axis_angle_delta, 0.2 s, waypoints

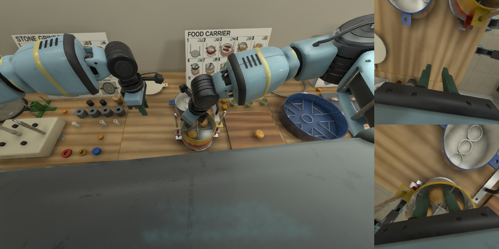R 422 -52 95, 14 13 -98, 70 -71 0, 38. L 470 133 147, 0 0 -100, -100 5 0, 27. Base. Head -6 60. Camera 150 -7 554, 49 -5 -87, -10 -99 0

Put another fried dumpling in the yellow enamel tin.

right position: 0.1 -0.1 0.0; rotation: 0.92 -0.37 0.11 0.1; gripper: 3.7
left position: 0.0 0.0 0.0
base: 0.0 0.0 0.0
head: 0.1 -0.1
